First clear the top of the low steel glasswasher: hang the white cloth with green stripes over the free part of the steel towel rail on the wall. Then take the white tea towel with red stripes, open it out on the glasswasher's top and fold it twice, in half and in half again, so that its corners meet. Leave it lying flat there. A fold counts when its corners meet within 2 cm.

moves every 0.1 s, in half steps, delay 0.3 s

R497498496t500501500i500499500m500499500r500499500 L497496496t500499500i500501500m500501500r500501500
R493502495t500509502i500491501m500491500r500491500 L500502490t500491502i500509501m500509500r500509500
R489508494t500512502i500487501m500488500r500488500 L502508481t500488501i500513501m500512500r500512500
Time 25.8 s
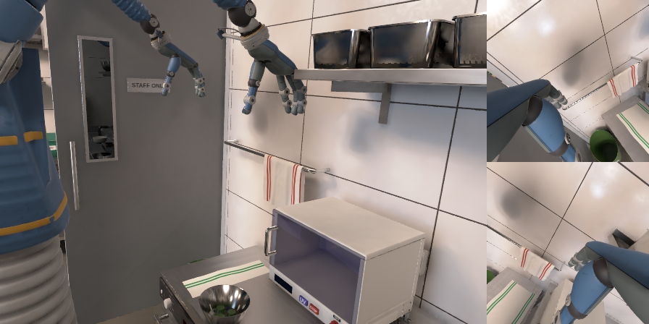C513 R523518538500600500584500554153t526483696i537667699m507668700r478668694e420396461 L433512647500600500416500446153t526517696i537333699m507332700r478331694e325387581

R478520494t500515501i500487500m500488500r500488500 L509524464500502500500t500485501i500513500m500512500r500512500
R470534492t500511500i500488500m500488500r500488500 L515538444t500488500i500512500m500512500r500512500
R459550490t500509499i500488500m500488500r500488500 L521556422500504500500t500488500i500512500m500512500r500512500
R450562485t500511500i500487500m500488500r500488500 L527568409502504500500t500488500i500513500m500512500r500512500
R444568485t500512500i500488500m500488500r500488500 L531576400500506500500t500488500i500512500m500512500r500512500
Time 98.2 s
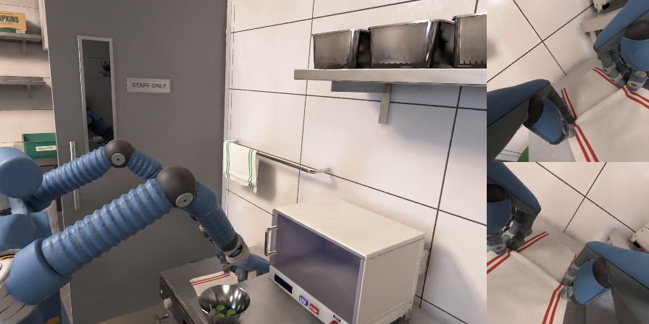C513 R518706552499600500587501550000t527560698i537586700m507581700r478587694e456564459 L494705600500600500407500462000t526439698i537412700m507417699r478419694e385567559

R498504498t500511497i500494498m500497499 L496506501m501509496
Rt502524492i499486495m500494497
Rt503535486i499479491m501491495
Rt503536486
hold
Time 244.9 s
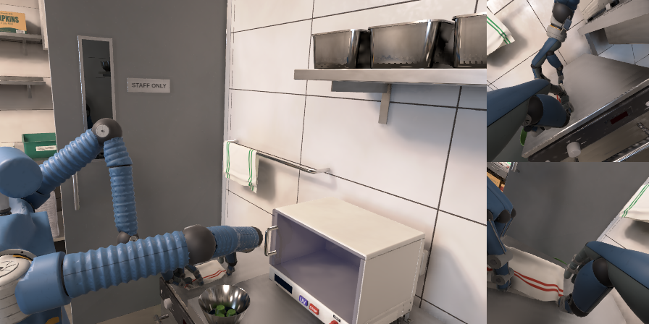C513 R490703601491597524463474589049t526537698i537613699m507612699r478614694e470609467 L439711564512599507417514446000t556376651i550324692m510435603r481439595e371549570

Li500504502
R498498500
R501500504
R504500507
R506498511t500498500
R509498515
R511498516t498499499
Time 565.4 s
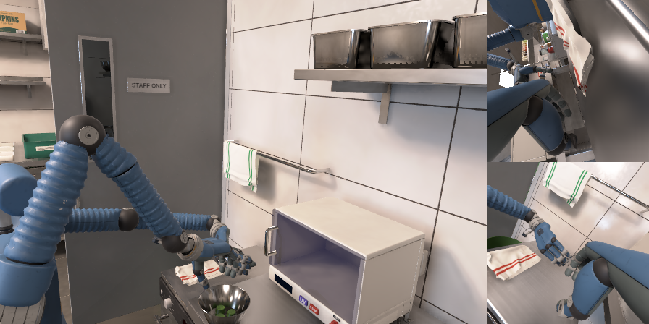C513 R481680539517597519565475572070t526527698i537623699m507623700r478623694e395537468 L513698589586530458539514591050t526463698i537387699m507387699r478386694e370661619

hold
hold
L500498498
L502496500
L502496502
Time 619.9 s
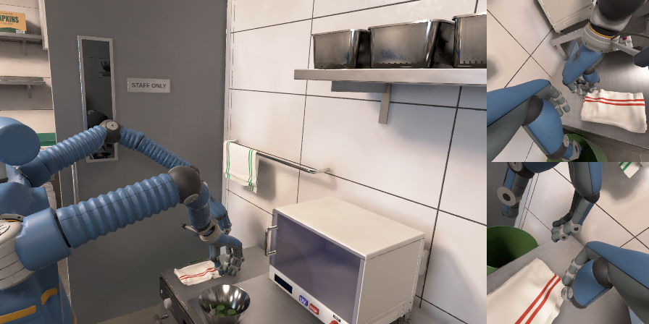C513 R487706595505600496571499570007t527560696i537593699m507592699r478590694e457571485 L465683631485599505406485529088t527482698i537369699m507368700r478368694e351558630

R497480495
R497476496t500499501
R497478496t500496501m500503501r500507500
R500482498
Rt500497500m500503500
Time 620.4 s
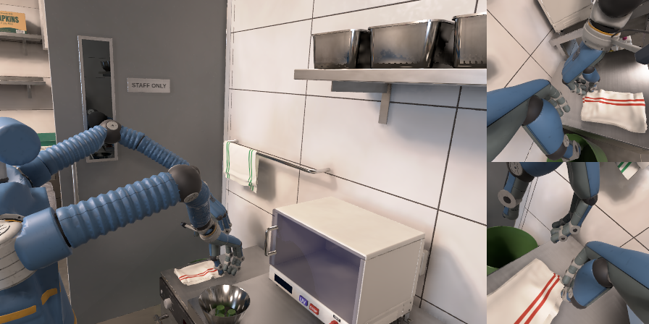C513 R487703595505600496571499570010t526558697i537595700m507592699r478590694e457569484 L465683631485599505406485529088t527482698i537369699m507368700r478368694e351558630

hold
hold
Li500499501
Lt500505501i498492502m500511496r500504499
Lt500517501i495482502m501540476r501532488
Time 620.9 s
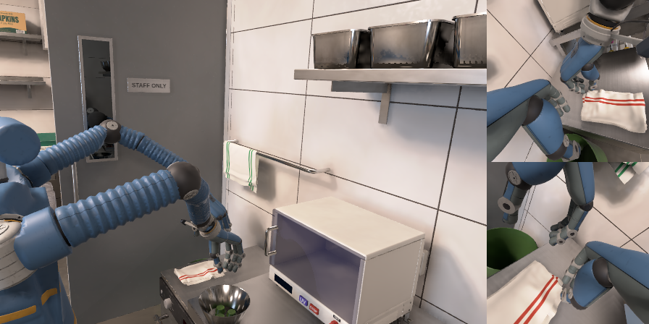C513 R487701595505600496571500570016t526554698i537595700m507596699r478597694e456568484 L465683631485599505406485529088t527482698i537368699m507368700r478368694e351558630

Lt501522501i492472499m502556447r502558461
Lt501522499i492476496m503541438r503556432
Lt500519497i495486496m502519450r501532436
hold
Lm500502490r501502488
Lm500500497r501499492
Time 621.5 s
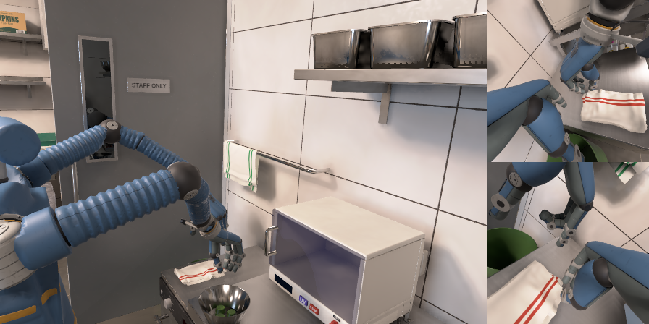C513 R487701595505600496571500570016t526554698i537595700m507596699r478597694e456568484 L465683631485599505405485529101t527509699i528338699m510427637r480433635e351558630

hold
Lr500499495
hold
hold
hold
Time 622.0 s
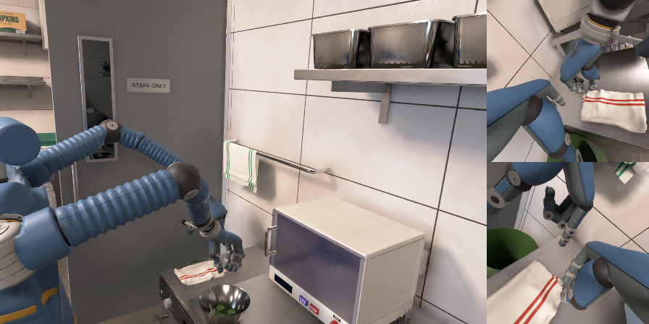C513 R487701595505600496571500570016t526554698i537595700m507596699r478597694e456568484 L465683631485599505406485529110t527517696i527333698m510430620r482435608e351558630

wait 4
R502486491t500496500i500504500m500504500r500504500 Lt500490501i500504501
R504476487t500488500i500513500m500512500r500512500 Lt500482502i500512502
R506476487t500480500i500520500m500517500r500512499 Lt500484501i500513501e504532511
Rt500483500i500517500m500517500r500513500 Lt499488500i499507499e498542521
Rr500512500 Lt499488500i499504498e493552528
R498498498 L498498498t500487500i500509499e491556528
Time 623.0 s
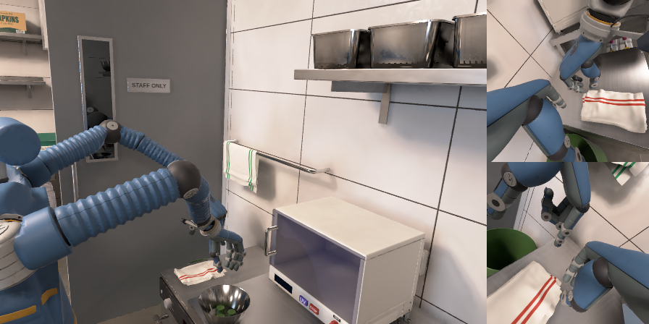C513 R488698594505600496571499570040t526542698i537608700m507608699r478607694e457566482 L465683631485599505406485529086t527501698i527348702m510430620r481435606e351558631

Lt500487500i500511500e491560528
Lt500490500i500512500e491564528
Lt500491500i500512500e493562526
Lt500491500i500512500e494564524
Lt500492500i500512500e496566521
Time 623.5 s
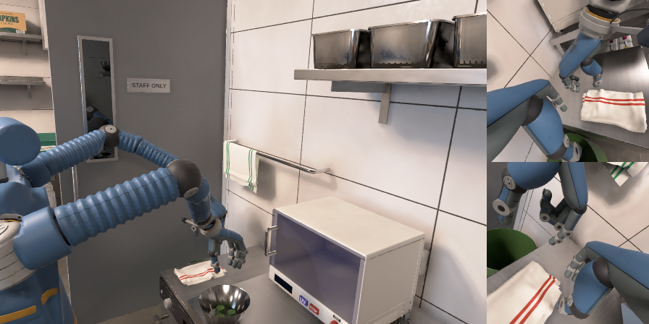C513 R488698594505600496571500570059t526532698i537617700m507618699r478619694e457566482 L465683631485599505406484529061t526483698i526362700m510430620r481435606e346567637

Lt500492500i500512500e496566519
R499494494 Lt500492500i500512500e497566517
R504474481 L499496496t500491500i501512500
R510450459502500500500 L500496492500498498500t500490500i501512500
R515428434504502497500 L502496489500494498500t500489500i500505500
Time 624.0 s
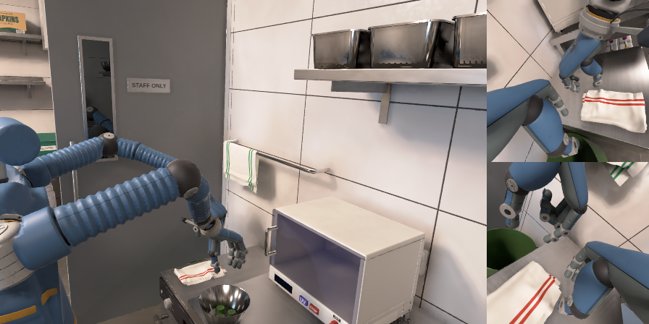C513 R488698594505600496571500570059t526532698i537617700m507618699r478619694e457565482 L465682631485599505406484529038t526470698i527381700m510430620r481435606e342577642

R511420414505502497500 L503494485500492498500t500495500i500505500
R506424399507502496500 L504494481500490498500t500500499i500501500
R502432389508504498500e523454391 L504496479500488498500t501495499i501508499m500500498r500500498
R501438382506504499500e522462385 L506496478499486496500t500498500i500502500m501500500r501500500
R500440380506504499500e517466382 L506496480500486498500t500495499i500506498m500500499r500500499
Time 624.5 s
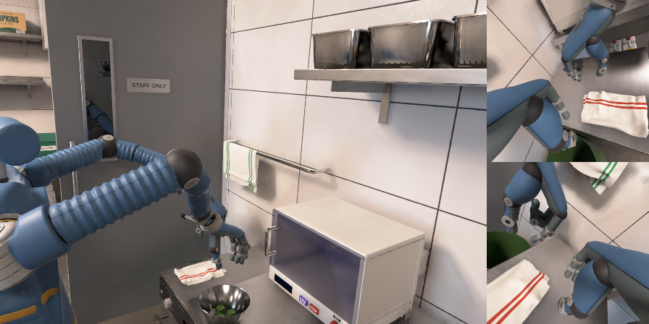C513 R490684580508600501572494570059t526532698i537617700m507618699r478619694e459552466 L466682629486599504404485525022t526459698i528392700m510430620r481435606e342577643

R500440380505504497500e511466380 L508496478499488496500t500501500i500499500m500500501r500500501e515500491
R500440380504504497500e504470379 L508494478500488498500e516500491
R499442380504504499500 L506498476499486496500t500502501e516498491
R499442384504504499500 L507496476501486496500e520490486
R499448394504504499500 L509498472501482496500i499499500e523484481
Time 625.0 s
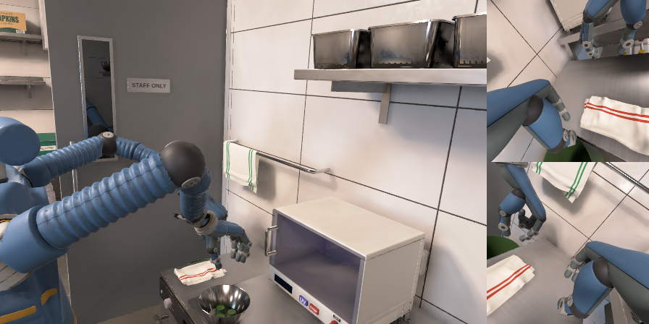C513 R491670555513599509573484566059t526532698i537617700m507618699r478619694e464544435 L468682625488599501402488514017t527456697i529395699m511430619r482435606e342574641

R498454411502502500500 L511500463501478496500
R500468437500502500500 L515504452501472496500
R498478460 L519508441501468494500
R498490480 L520512435503466493500e565454436
R498494490 L519514433503464493500e563468438
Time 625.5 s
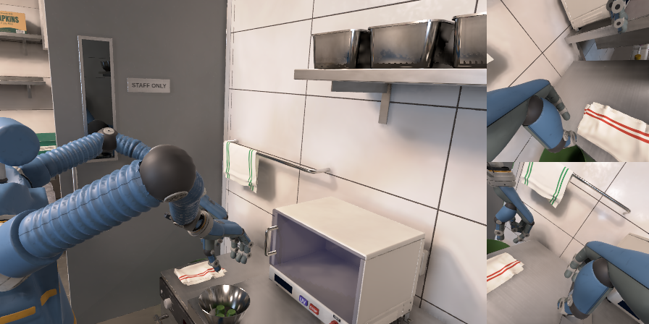C513 R491658533516598515574478564059t526532698i537617700m507618699r478619694e461541407 L471683618491600500400491498018t526457698i528394700m511430619r482435606e346566637

R497496496498500500500 L520512429503462493500e564486442
L522514424503460493500e568498440
L524516424503460493500e569508439
L522518426503462495500e569514437
L518518439503468495500e562520445
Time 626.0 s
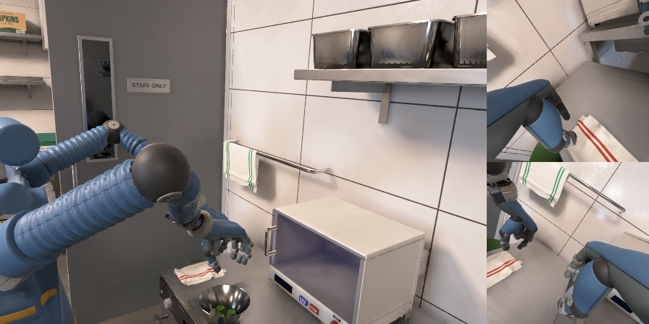C513 R491657530515598514574479564059t526532698i537617700m507618699r478619694e460540405 L476686603496600498405496469018t526456698i528394700m511430619r482435606e358557624

L513516453503476495500e550522455
L506516470502484498500
L500518482500492498500
L498518492500496500500
L497518496
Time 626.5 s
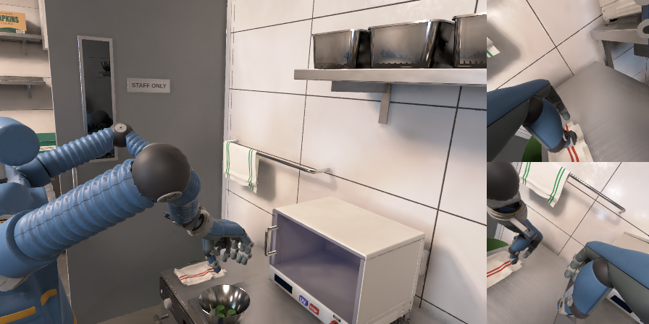C513 R491657530515598514574479564059t526532698i537617700m507618699r478619694e460540405 L481691590500600500416500446018t526456698i528394700m511430619r482435606e370559612

R498498500 L497516496500498500500
L495518497
L495518497
L495518497500498500500
R496496501 L497516496
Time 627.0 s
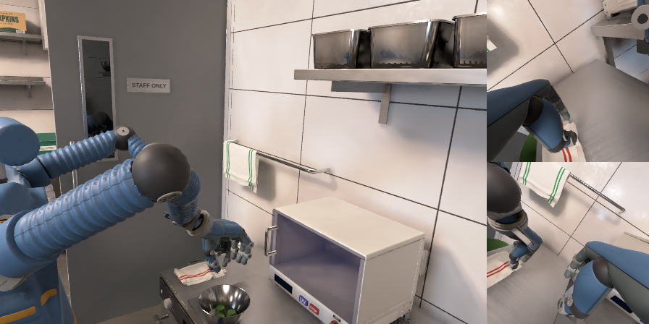C513 R491657530515598514574479564059t526532698i537617700m507618699r478619694e460540405 L481695588500600500417500444018t526456698i528394700m511430619r482435606e373562611

L497514496
L498510498
L498506498
hold
hold
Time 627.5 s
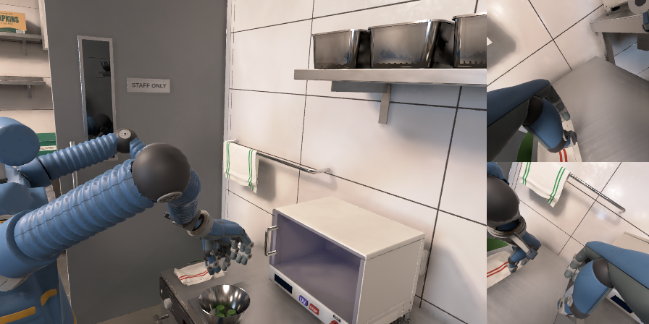C513 R491657530515598514574479564059t526532698i537617700m507618699r478619694e460540405 L481700588500600500417500444018t526456698i528394700m511430619r482435606e374564610

hold
hold
hold
R496496503 L496498503
L495498505
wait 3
L498498498
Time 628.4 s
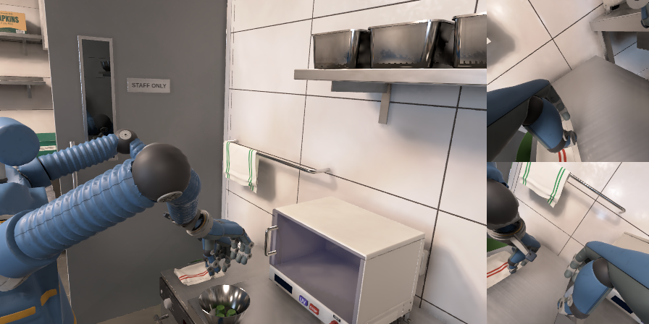C513 R491657531515598514574479564059t526532698i537617700m507618699r478619694e460540405 L481701588500600500417500444018t526456698i528394700m511430619r482435606e374565610

L496508501
L494518501
L495528503
L494528501500502498500
L494522501
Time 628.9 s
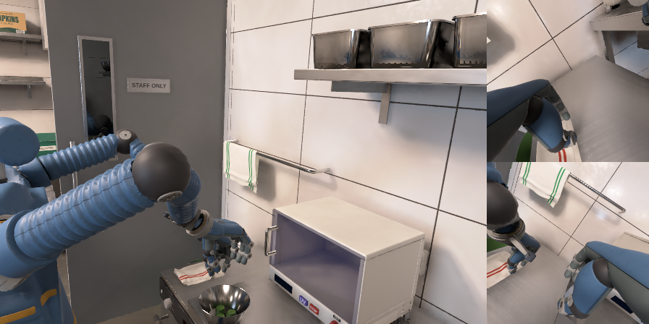C513 R491657531515598514574479564059t526532698i537617700m507618699r478619694e460540405 L480702588500600500417500444018t526456698i528394700m511430619r482435606e375566610

L494512501
hold
L496506501t500499500
L496504501t500496499i500502500m500500499r500500499
Lt501492499i501505499m500501495r500500495
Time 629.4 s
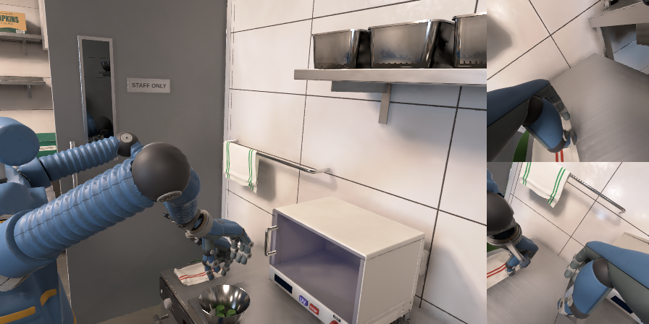C513 R491657531515598514574479564059t526532698i537617700m507618699r478619694e460540405 L480706588501600500417500444018t527456698i528394699m511430619r482435606e375568610

Lt501492499i501507499
Lm500501495r500500495
Lt500499500i500501500m500500495r500500495
L496502499m500500495
Lt499501501i499497501m500500495r500499496
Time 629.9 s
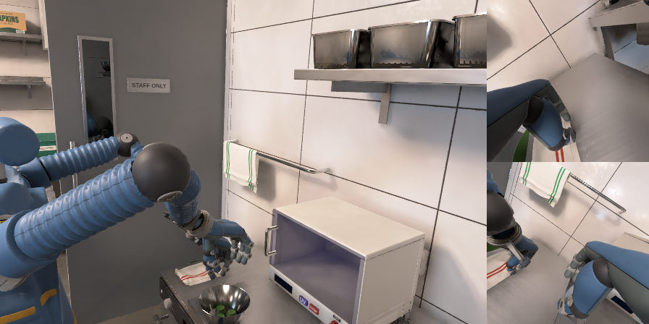C513 R491657531515598514574479564059t526532698i537617700m507618699r478619694e460540405 L480706589500600500417500444007t527449697i529401698m511431614r482435601e375568610

Lt499500500i500500501m500499498r500498499
Lt500490498i501509498r500499500
Lt502479494i503520494m500499499r500499500
Lt503474491i504525491m500499497r500499497
Lt502481493m500499496r500499496
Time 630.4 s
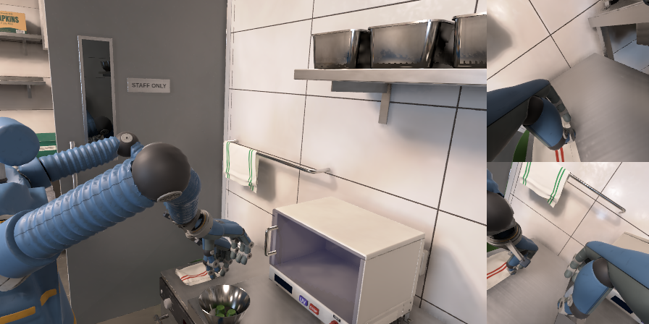C513 R491657531515598514574479564059t526532698i537617700m507618699r478619694e460540405 L480706589500600500417500444004t527446697i529403699m511430608r482434596e375568610

L496500499i503516494m500499496r500499496
Lt502482494i503516494m500499496r500499497
Lt502481494i503517494
L496502501i503518493
Lt502480493i503519493m500500499r500499499
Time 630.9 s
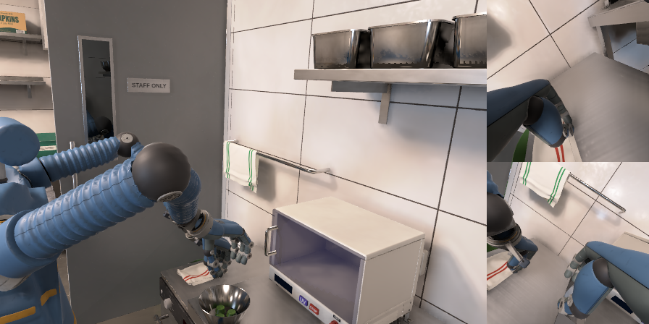C513 R491657531515598514574479564059t526532698i537617700m507618699r478619694e460540405 L480706588500600500417500444000t528436694i531413696m511428603r482432591e375568610

Li503519493
Lt502480492i503520492
L498504502t503479492
hold
L496502501i503518493
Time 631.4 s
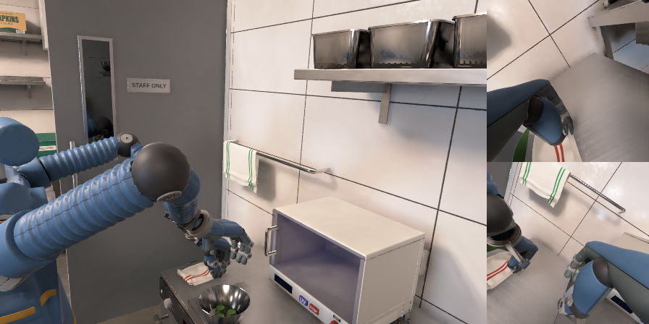C513 R491657531515598514574479564059t526532698i537617700m507618699r478619694e460540405 L480706588500600500417500444000t526434695i531416696m511428601r482431590e376568610

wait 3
L496496501t504478492
L495494503
L495488503
L495480505i504519492
L496474503
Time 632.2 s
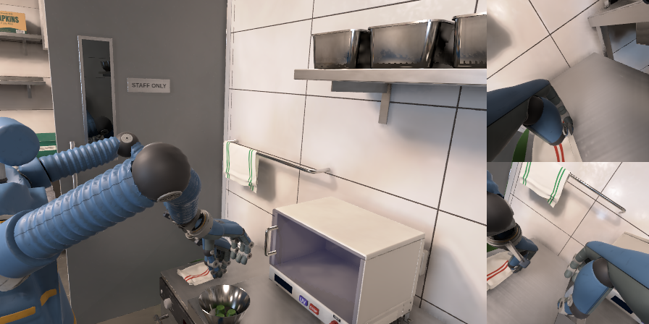C513 R491657531515598514574479564059t526532698i537617700m507618699r478619694e460540405 L480706588500600500417500444000t526434695i531416697m511428601r482431590e375568610

L496474503i503520492
L494480501
L494484501t503478491
Lt504477491
hold
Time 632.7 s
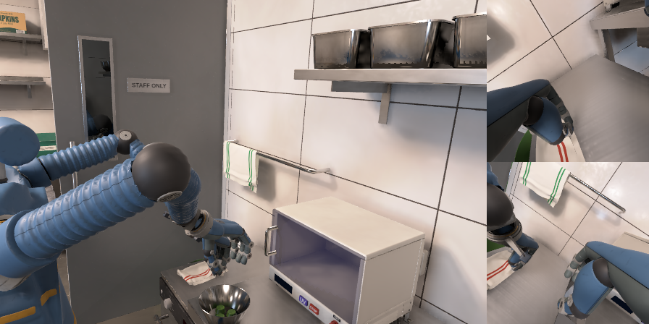C513 R491657531515598514574479564059t526532698i537617700m507618699r478619694e460540405 L480702589501600500417500444000t526435696i531416697m511428601r482431590e374565611

hold
hold
L495490503
L489482506
L484470511
L478464513i504520492
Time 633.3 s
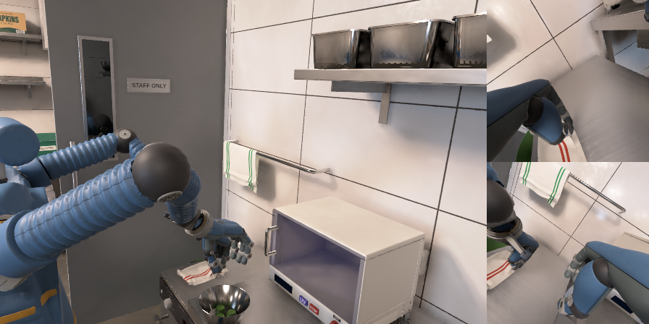C513 R491657531515598514574479564059t526532698i537617700m507618699r478619694e460540405 L479701589500600500417500444000t526435696i531416697m511428601r482431590e373564611

L474464515t501503502i499493503m499502518r500505516
L478476513t501501502i499495503
Li498497503
Lt501498501i500502501m500499504
R498498500 L500498500500500502500t500499500i500504499
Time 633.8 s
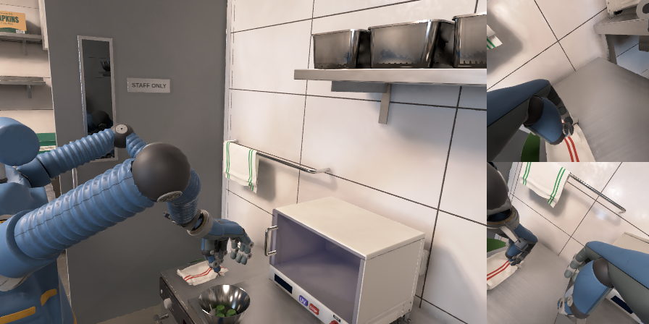C513 R491657531515598514574479564059t526532698i537617700m507618699r478619694e460540405 L475694592501600500417501444000t526436697i531412699m511431616r482436603e369558613

L498496500t501488496i502514495m500500498r500499498
Lt502478492i504522491m500501495r500500495
L496496501t502484495i503516495
L499496506t502492497i502509497r500500498
L501492516t500511500i499491500m500500502r500500502
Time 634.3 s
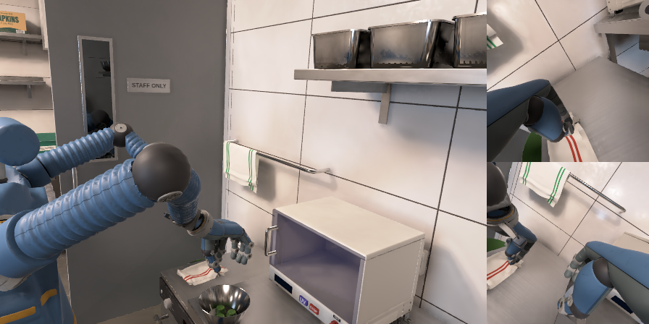C513 R491657531515598514574479564059t526532698i537617700m507618699r478619694e460540405 L475694592500600500417500444000t526434697i530415700m511430617r482435604e369558613

L503488534t501520500i497478501m500499504r500500505
L507482554t500527501i497473501m500499504
L511480573t499521500i497480500
L515484585498502500500t499511500m500500501
L518498592496502503500e491534528
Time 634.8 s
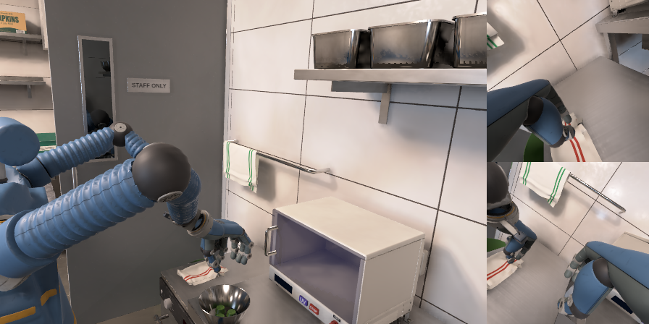C513 R491657531515598514574479564059t526532698i537617700m507618699r478619694e460540405 L476693597500600500417500444014t527453698i529395701m511430619r482436606e367558615

L523510593497502505500e499550527
L523518587497500505500
L521522575496500503500
L518518558498500500500
L510514541
